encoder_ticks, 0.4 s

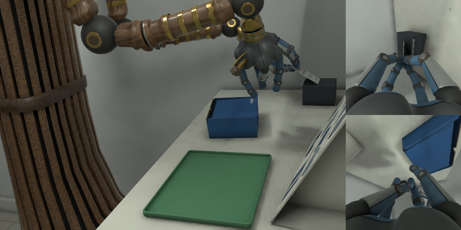R joints -34 20 29 86 15 -96 -103, 679 3 947, 8 42 -90, -37 85 37, 0, tips 0 27 161, 32 5 189, -1 35 190, -32 4 189. L joints -4 -1 22 95 28 -43 11, 740 369 934, 83 -6 -56, -44 -68 -59, 1, tips 0 10 174, 10 0 175, 1 -10 175, -9 0 174. Torso joints 578. Base. Camera 836 -1154 1254, -35 89 -30, 94 34 -9
1660,2274,2380,3029,2217,954,879,0,0,27,161,32,5,189,-1,35,190,-32,4,189,2006,2033,2298,3127,2368,1562,2176,1,0,10,174,10,0,175,1,-10,175,-9,0,174,578,0,0,2048

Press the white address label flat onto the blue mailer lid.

1660,2274,2380,3029,2217,954,879,0,0,30,159,32,5,189,-1,32,189,-31,3,190,1991,2054,2278,3270,2214,1316,2345,0,0,-5,163,-18,0,153,1,18,154,17,1,155,578,0,0,2048
